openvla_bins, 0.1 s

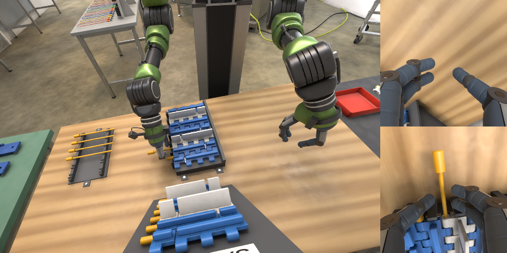R -96 83 639, 11 56 82, -16 -80 57, 23, tips 0 -21 146, 12 19 147, -12 19 147. L 313 39 521, 3 59 80, 76 50 -40, 25, tips 0 22 145, 12 -20 146, -12 -21 147. Base. Camera 576, -10 -63 -77

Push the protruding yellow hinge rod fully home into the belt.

127 128 128 128 128 128 49 128 128 128 128 128 128 128 128 128 128 128 128 128 128 128 51 128 128 128 128 128 128 128 128 128 128 128 128
